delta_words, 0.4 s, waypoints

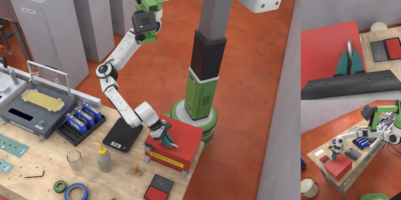R 94 1095 748, 54 80 -26, -43 0 -90, 13. Camera 1271, 0 72 69, 100 0 0

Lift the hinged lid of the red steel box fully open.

R up 9 away 3 tipaway 0 close 6
